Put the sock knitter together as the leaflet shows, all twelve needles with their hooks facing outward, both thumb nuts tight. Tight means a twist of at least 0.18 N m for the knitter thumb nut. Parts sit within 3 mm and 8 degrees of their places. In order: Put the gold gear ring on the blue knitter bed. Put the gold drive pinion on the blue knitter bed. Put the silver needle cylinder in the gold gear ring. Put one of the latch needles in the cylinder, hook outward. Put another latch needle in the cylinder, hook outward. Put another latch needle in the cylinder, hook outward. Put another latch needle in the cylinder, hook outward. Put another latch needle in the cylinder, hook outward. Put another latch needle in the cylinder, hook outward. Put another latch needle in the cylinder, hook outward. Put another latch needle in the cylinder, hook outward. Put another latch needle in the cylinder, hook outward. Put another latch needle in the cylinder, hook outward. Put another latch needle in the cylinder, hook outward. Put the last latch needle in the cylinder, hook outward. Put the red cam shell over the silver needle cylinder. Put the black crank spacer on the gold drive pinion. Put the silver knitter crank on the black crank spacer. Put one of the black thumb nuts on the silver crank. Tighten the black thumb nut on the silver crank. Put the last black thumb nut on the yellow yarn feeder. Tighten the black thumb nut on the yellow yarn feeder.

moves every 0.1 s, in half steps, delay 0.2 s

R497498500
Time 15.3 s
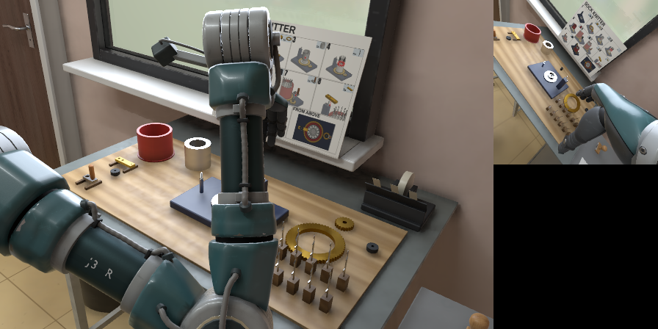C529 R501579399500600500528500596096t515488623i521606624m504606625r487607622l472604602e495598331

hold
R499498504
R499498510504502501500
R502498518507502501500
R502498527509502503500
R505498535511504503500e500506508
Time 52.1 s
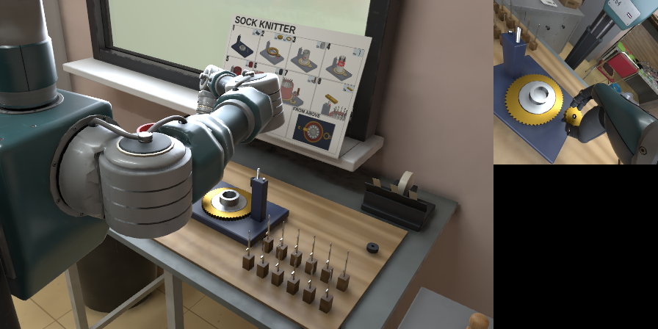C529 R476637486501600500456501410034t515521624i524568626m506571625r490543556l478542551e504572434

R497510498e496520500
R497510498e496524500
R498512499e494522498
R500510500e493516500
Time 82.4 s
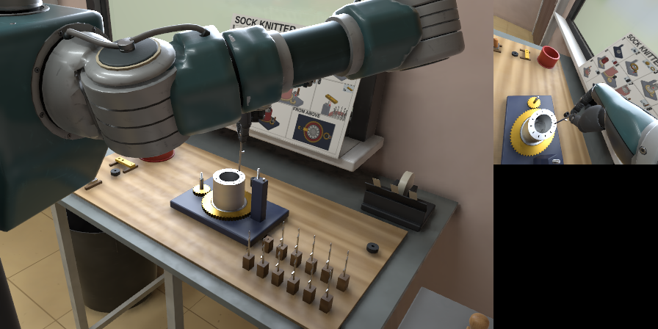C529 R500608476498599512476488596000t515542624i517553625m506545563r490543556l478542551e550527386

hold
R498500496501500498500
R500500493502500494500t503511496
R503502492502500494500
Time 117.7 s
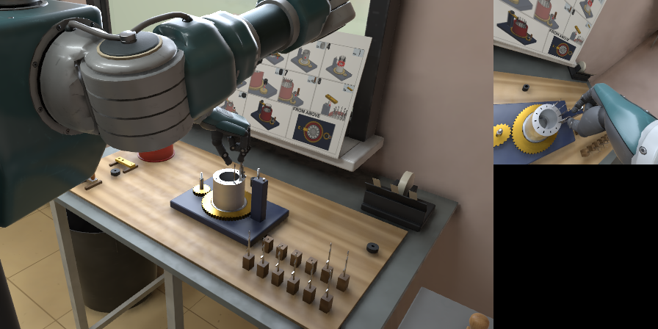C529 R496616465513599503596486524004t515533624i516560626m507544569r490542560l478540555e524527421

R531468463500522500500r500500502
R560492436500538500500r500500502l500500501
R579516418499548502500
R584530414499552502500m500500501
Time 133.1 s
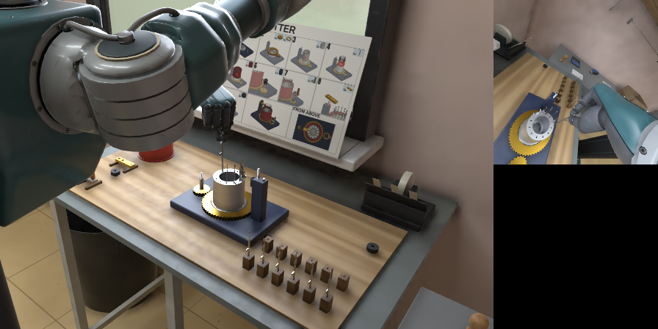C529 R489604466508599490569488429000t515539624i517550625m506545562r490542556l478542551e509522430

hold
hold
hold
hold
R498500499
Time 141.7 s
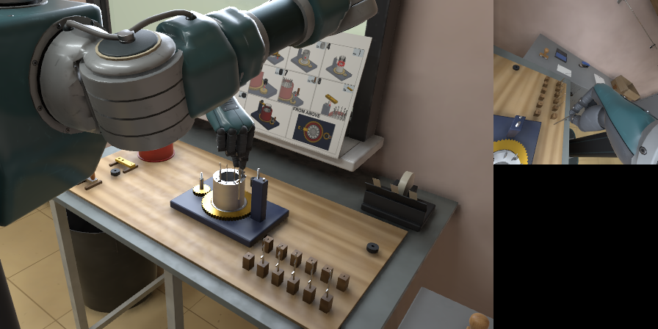C529 R497603443505599490553489416000t515542624i519552626m506544563r490542556l479541552e530523415

R455440597499536502500
R466476576500526500500
R477514551500518500500
R487536525
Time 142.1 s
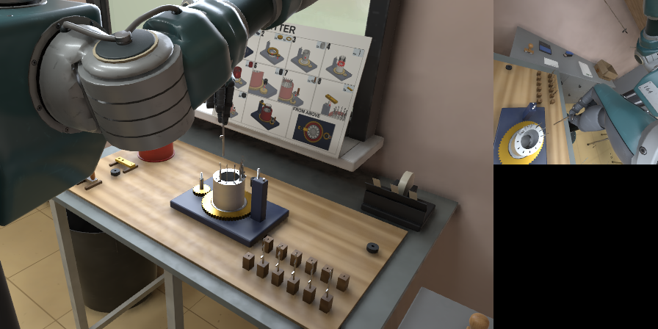C529 R488589464502599488529488405000t515541624i519552626m506545562r490542556l478542551e515518426

R495538508
R498538499501500498500
R498538499
R498538499t505514495r500501500
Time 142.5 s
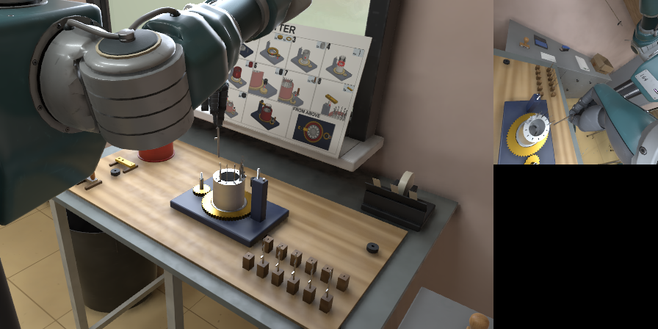C529 R486596469502599488524488404000t515542624i519552626m506545562r490542556l478542551e509524431

R497538498
R497536498
R497534498
R497522498
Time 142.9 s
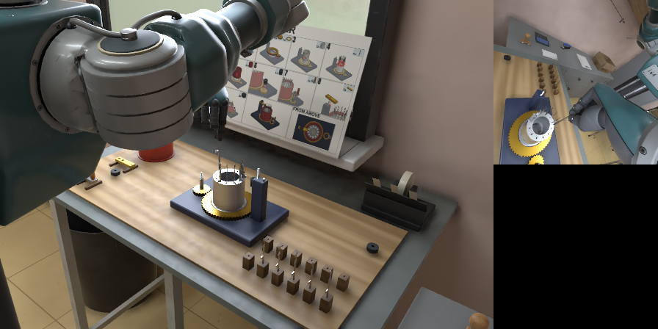C529 R486604469502599488524487404000t516541624i519552626m506545562r490543556l478542551e508529432

hold
hold
hold
R497500501499500502500
R495502504497502505500
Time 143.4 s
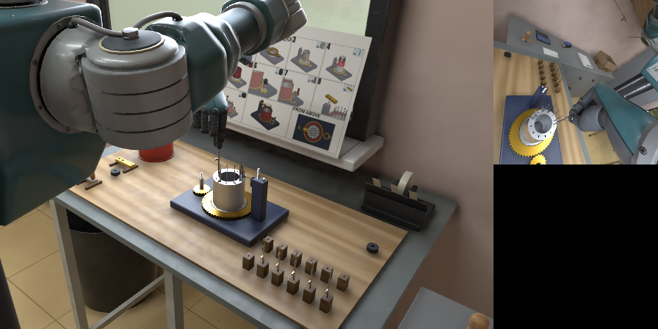C529 R486608469502599488524488404000t516541624i519552626m506545562r490543556l478542551e508531432

R494504506494502506500t505515495
R495504504
hold
R497502498
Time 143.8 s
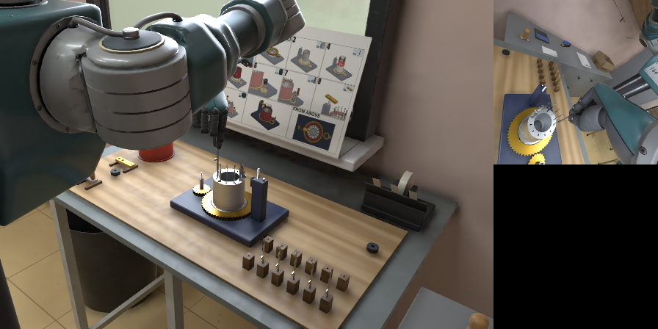C529 R486608469499599486523486404000t516541625i519552626m506545562r490543556l478542551e507533433

R497504498
R497504498
R497504498
R497504498
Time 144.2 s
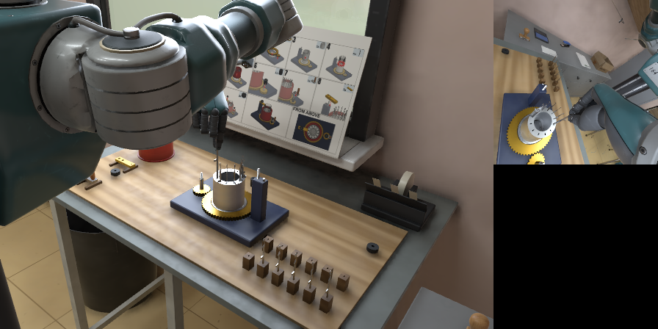C529 R485609470499599485524485404000t517541625i519552626m506545562r490543556l478542551e507534433

R498504499
R498504499
R497506498
R496508500
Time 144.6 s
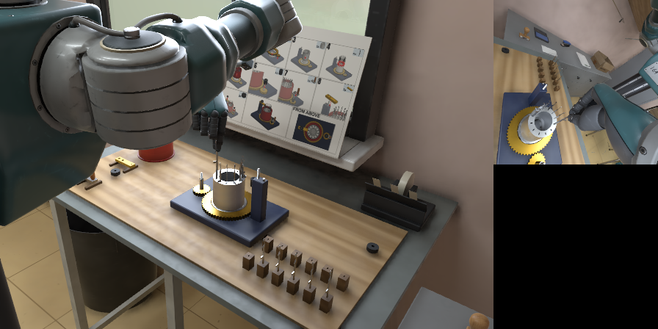C529 R485610470499599485524486404000t517541625i519552626m506545562r490543556l478542551e507535433

R496510500
R498512499
R499512497
R498510499
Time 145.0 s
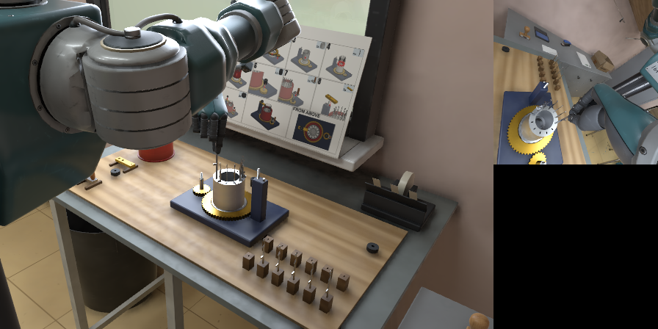C529 R485612470499599485524485404000t517541625i519552626m506545562r490543556l478542551e506536434

R497510498
R497512498
R497512498
R498510499
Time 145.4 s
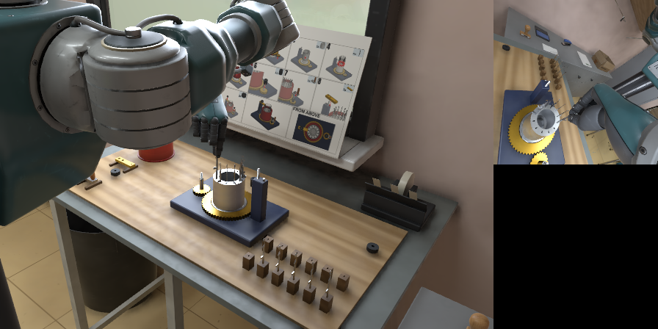C529 R485614470499599485524485404000t517541625i519552626m506545562r490543556l478542551e506537434

R498508499
hold
R497502498
hold
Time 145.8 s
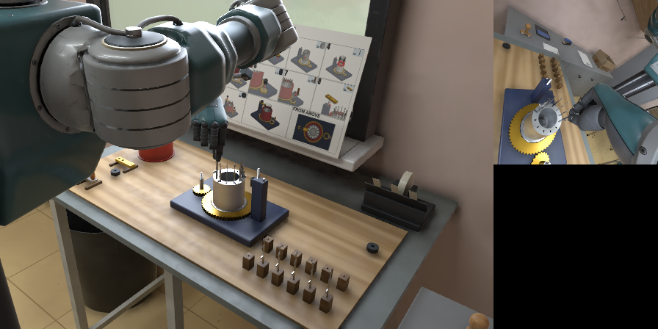C529 R485617470499599485524485404000t517541625i519552626m506545562r490543556l478542551e505539434

hold
R498498499t503509497i500491497
R498496499t501502500i500499500
R498494499t500499500i500501500
R497494498t500499500i500501500
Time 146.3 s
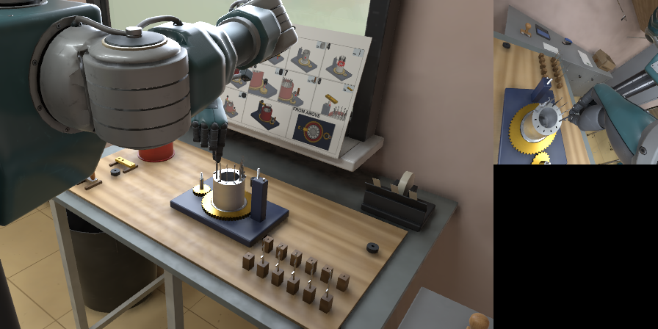C529 R485617470499599485524485404000t517541625i519553626m506545562r490543556l478542551e505539434

R497492498t500498499i500502500
Ri500505501
R498494499t500494499i499513501m500499503r500498502l500499502
Rt499493499i497515499m500498507r500497504l500499503
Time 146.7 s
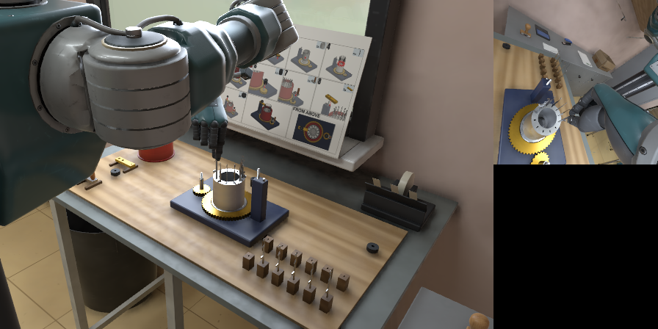C529 R485616470499599485524486404000t516538625i519552626m506545562r490543556l478542551e505539434

Rt499495500i497510499m500499508r500498506l501497504
Rt499499500i497501499m500499507l501499505
Rm500500505r500500503
Ri499496500m500500502r500500502l501499503
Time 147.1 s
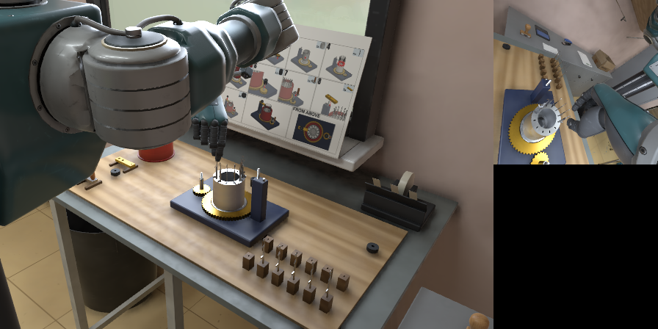C529 R485615470499599485524485404008t516532624i517565626m506544569r490540561l478539554e506538434

R499492494i500498500m500500502r500500502l500500502
R502474489500498500500r500500502l500500502
R511466471500492500500r500500502e527464484
R528484437501480498500r500500502e550456470
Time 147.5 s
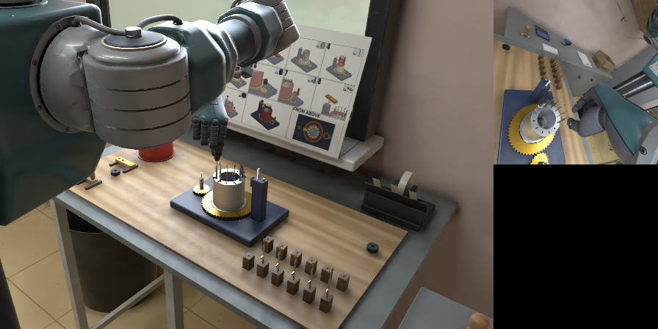C529 R485614469499599485524485404004t515533624i515561626m507543573r490540564l479539558e506538434

R544508405504472498500
R553526387503466499500
R555536384503466499500
R553540384503464499500
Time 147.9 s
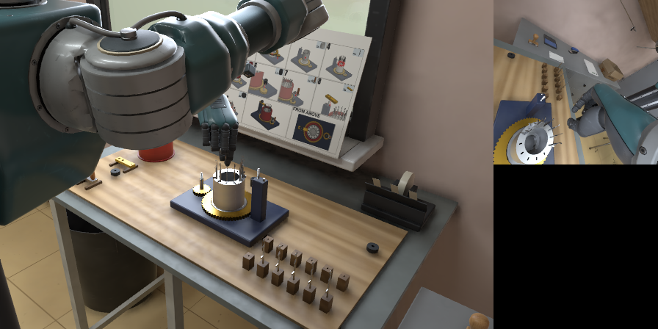C529 R492613456502599487538487408004t515533624i516561626m507543574r490540566l478539559e516530428

R552538386504464498500
R553538387503466499500
R549540398503470499500e558522440
R535548423501476498500e553550446
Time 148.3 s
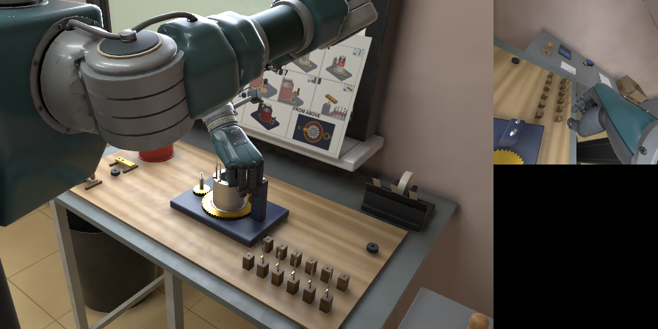C529 R504621432506599491560489421004t515533624i516561626m507543574r490540566l478539559e530527416

R520554454500486500500e535566463
R508550479500494500500
R500538496
R496518500
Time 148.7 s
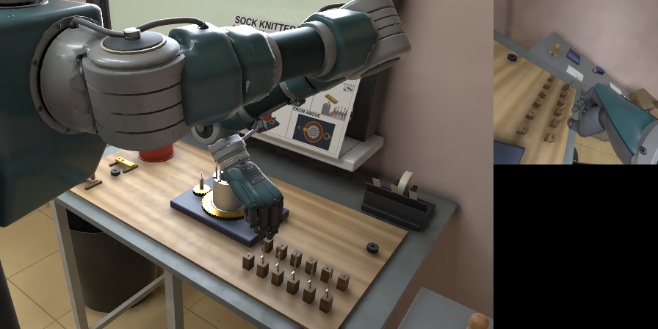C529 R511631418506600493571491430004t515533624i516561626m507543574r490540566l478539559e541535405

hold
hold
hold
R498500499t500504500i501494500
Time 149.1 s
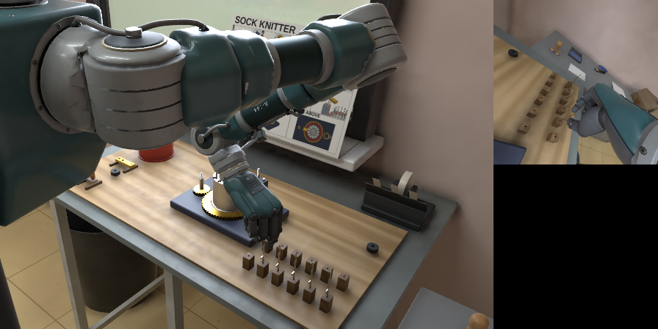C529 R511635418507600493571491430004t515533624i516561626m507543574r490540566l478539559e541539406

R498502499t500505500
R498500499i501493500
Rt500505500i501493499
Rt499504500i500495499
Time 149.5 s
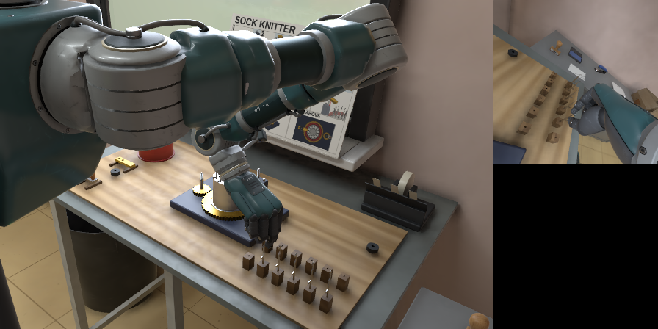C529 R512635418507600493571491430000t515536624i516556626m507543574r490540566l478539559e541539405

Rt500504500
Rt500503499i500496499
Rt501507497i501491497m500500498r500500498l501500499
Rt501512495i502486494m500500497r500500497l501500497
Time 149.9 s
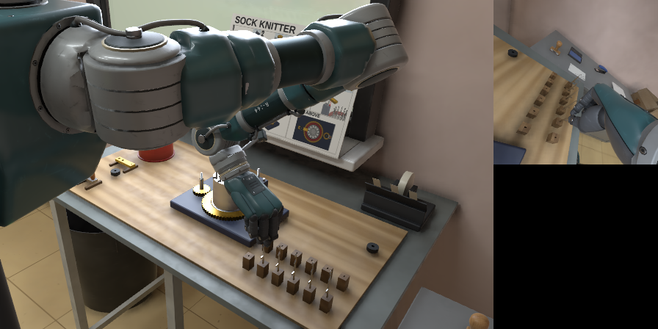C529 R512635418507600493571491430000t515539625i516553626m506543574r490540566l478539559e541539405

Rm500500497
R498496499t501514495i502488495m500500497r500500497
R498476499t502513495m500500497r500500497l501500498
R498450499m500500497l501501498
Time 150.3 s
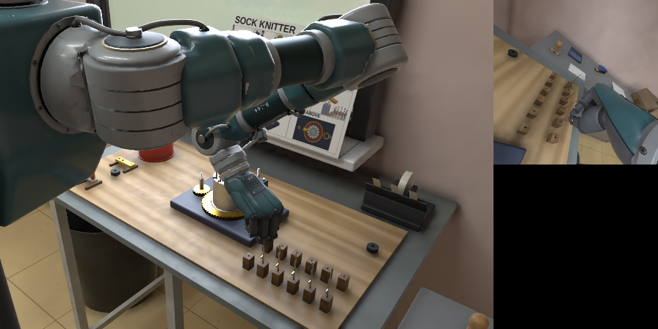C529 R512635418507600493571491430000t515540624i517551625m507543571r490540563l479539557e541539405

R497428501t502512496i502487495m500500497r500500497l500501498
R493418507498504499500m500500497l500500498
R483414530498516499500m500500497r500501497l500500498
R470418554498532499500
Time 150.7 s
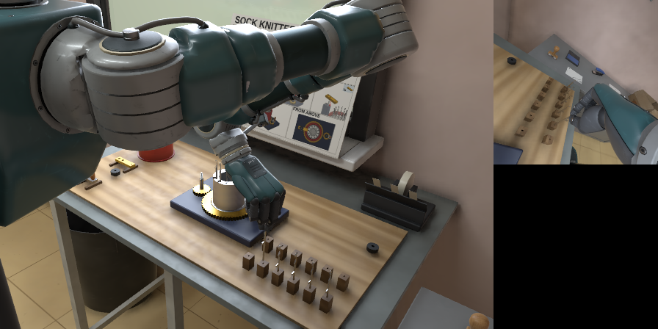C529 R512624418507600493571491430000t515540624i517551625m507543567r490540560l479540554e542533403

R456426584498546499500m500501498r500501498l500501498
R447434601498556499500e454480554
R444438609498562499500
R445438608500562500500m500501499r500501499l500501499
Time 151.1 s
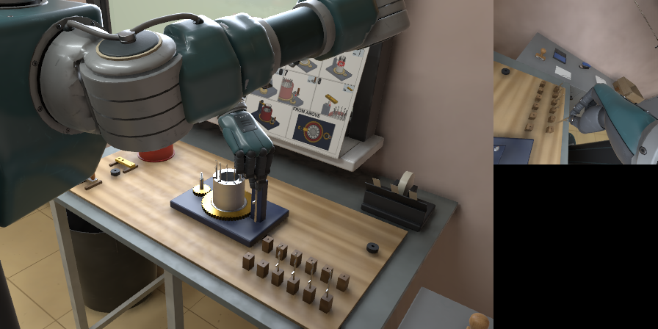C529 R506608431505599491551489415000t515540624i517551625m507544564r490541557l479540552e539525406

R447438606500562500500e438482556
R448438604500562500500e431480556
R447444606500560500500r499501499e428496556
R449458598500556500500e434516551
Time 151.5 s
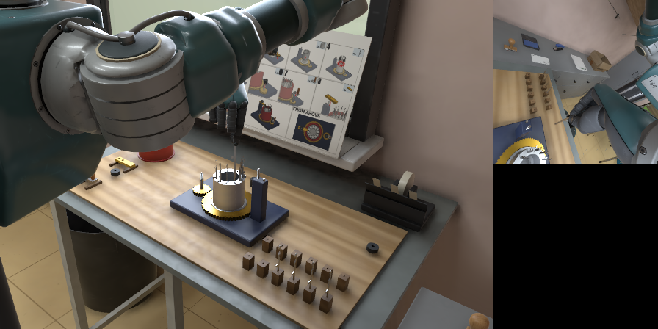C529 R495595453501599488510488401000t515540624i517551625m507545563r490542556l478542551e527522418

R461494572500542500500e448528540
R476528544502528501500
R490544520
R497542505
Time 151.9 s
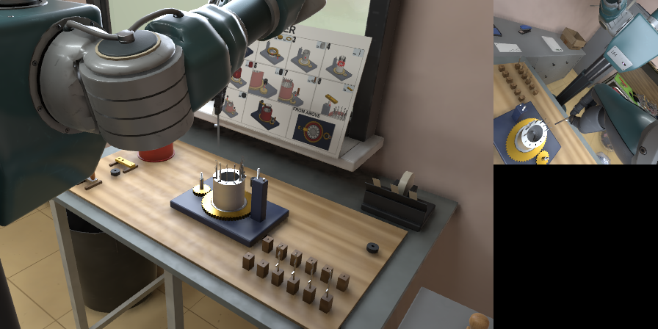C529 R486589471496599488476487404000t515540624i517551625m507545563r490543556l478542551e514523428

R497540498501500498500
R497538498
R497538498
R498536499
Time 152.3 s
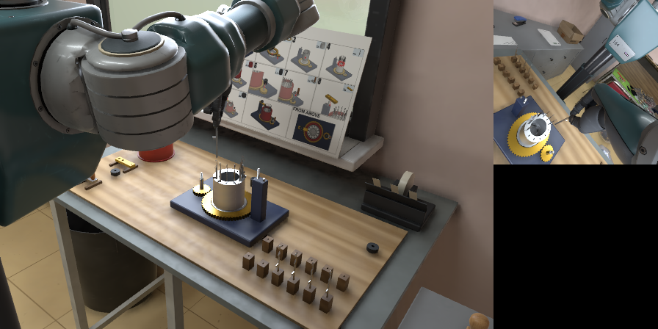C529 R485598473496599488472488405000t515540624i517551625m507545563r490543556l478542551e512529430

R497536498t503513495
R497534498
R497522498
hold
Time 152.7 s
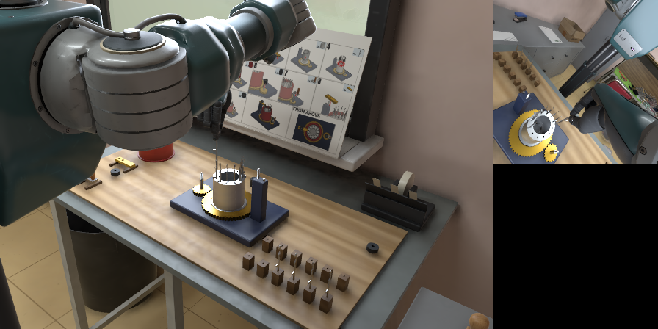C529 R485606473496599489472488405000t515540624i517551625m507545563r490543556l478542551e512534431

hold
hold
R497500501502500501500
R497502505502500504500
R498504506501500506500
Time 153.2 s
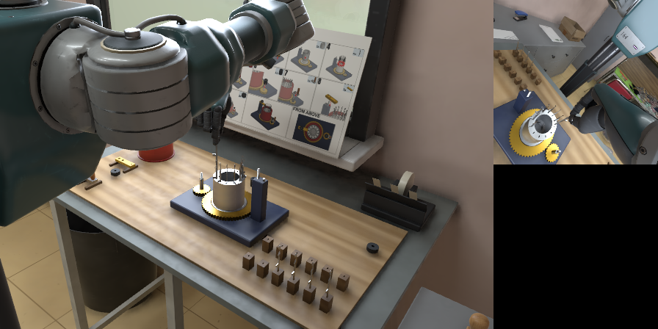C529 R485608473496599489472488405000t515540624i517551625m507545563r490543556l478542551e511535431

R496506502
hold
R497504498
R497504498
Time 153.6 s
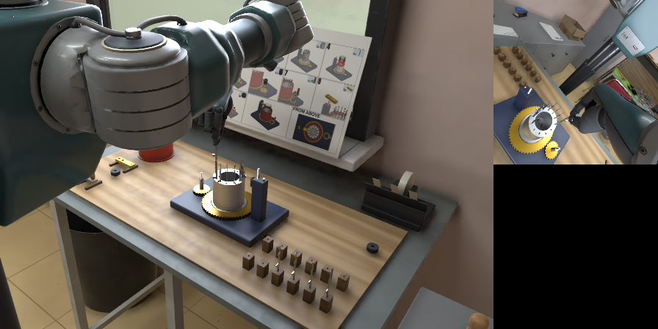C529 R485609474493599489472488405000t515540624i517551625m507545563r490543556l478542551e511537431

R497504498
R497504498
R498504499
R498504499
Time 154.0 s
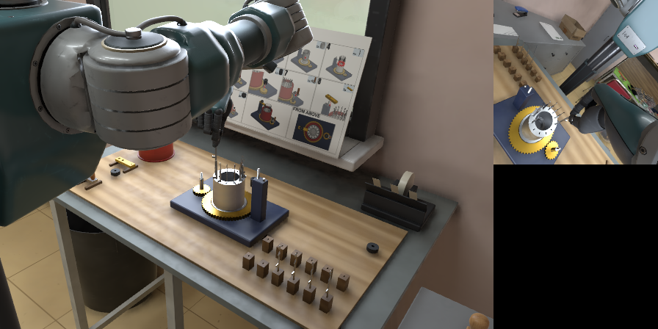C529 R485610474493599489472488405000t515540624i517551625m507545563r490543556l478542551e511537431

R497504498
R497506498
R497510498
R498510499
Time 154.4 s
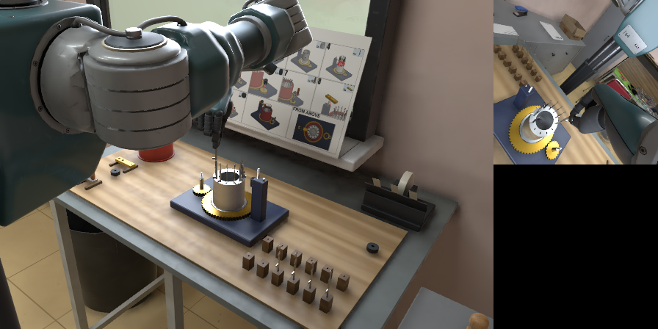C529 R485611474493599489472488405000t515540624i517551625m507545563r490543556l478542551e511538431

R498510499
R498510499
R497512498
R497512498
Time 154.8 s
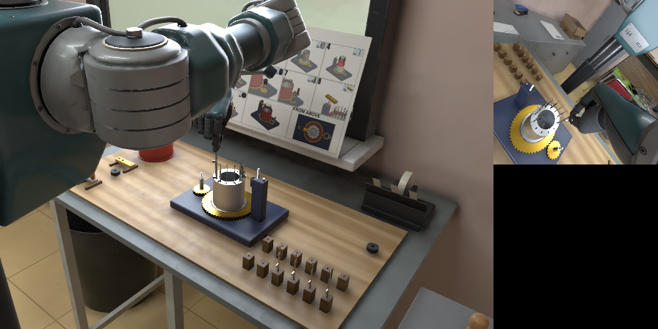C529 R485613474493599489473488405000t515540624i517551625m507545563r490543556l478542551e511539432

R497510498
R497510498
R497510498
R497508498
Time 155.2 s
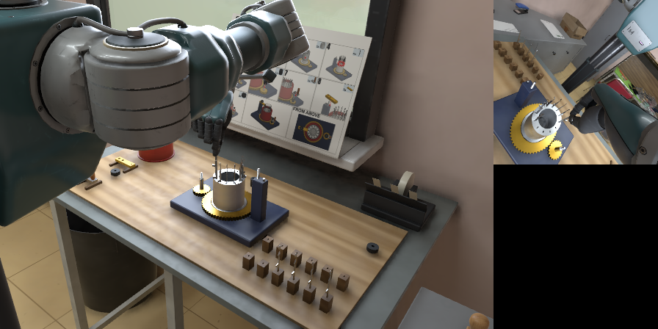C529 R485616474493599489472488405000t515540624i517551625m507545563r490543556l478542551e510541432

hold
hold
hold
Rt501506498i501493498
Rt499500500i500499500
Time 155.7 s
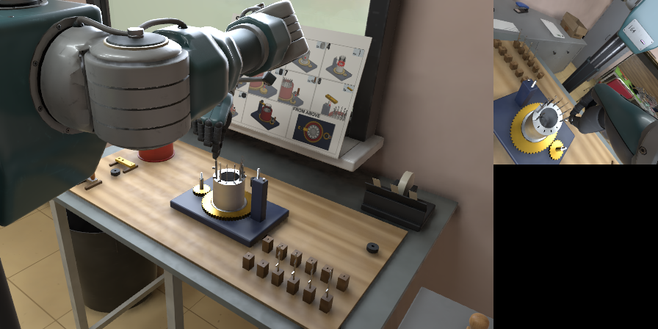C529 R485617474493599489473488405000t515540624i517551625m507545563r490543556l478542551e510542432

R498496499t500499500i500501500
R498494499t500499500i500501500
R497492498t501499499i500504500
R497492498t501498499i499508501
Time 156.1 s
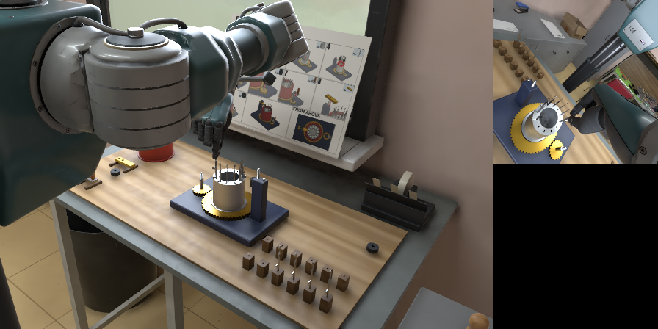C529 R485617474493599489473488405000t514538624i517551626m507545563r490543556l478542551e510542432

Rt501494500i498515501m500499504r500500503l500499503
Rt500494500i497516500m500500506r500499504
Rt500497501i499508500m500500506r500498507l501498506
Ri500499499m500498505l500499504
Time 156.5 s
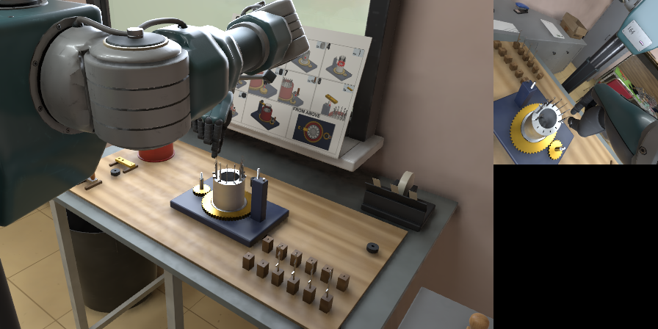C529 R485616474493599489472488405003t515534624i516559627m507544565r490542557l478541552e510541432

R497494498i501496499m500498504r500500504l500500503
R498474496m500499504r500500502l500500502
R503456488500494500500r500500502
R520464458501478498500
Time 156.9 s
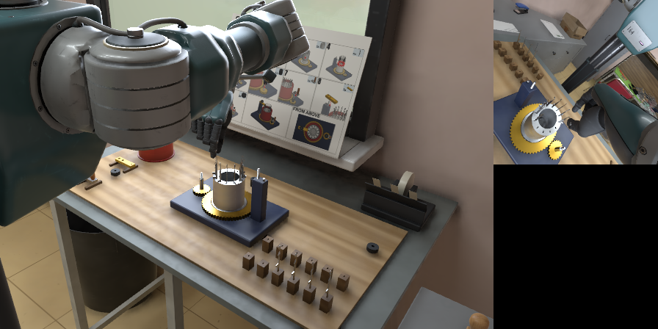C529 R485615474493599489473488405005t515532625i516561626m507543572r490541563l478540557e510541432

R537486424501462498500r500500502l501500501
R553510399499450497500
R558526390499446497500m500500501
R558536387499442497500l500499501
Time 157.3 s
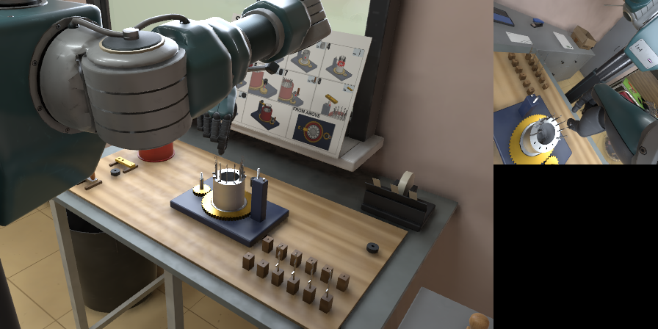C529 R491610463496599489490489401005t515532625i516561625m507543574r490541565l478540559e518533427

R556538386501442498500
R557538385501442498500
R560538384501442498500
R561536387499442497500
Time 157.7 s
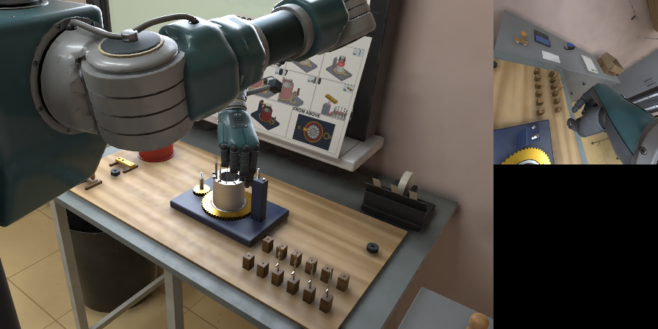C529 R503617440502599490530490405005t515532625i516561625m507543574r490541566l478539560e531529416

R556538394498446499500e554516430
R543544418500458500500e548536436
R529552443501472498500e537552450
R513552473501486498500e516548479
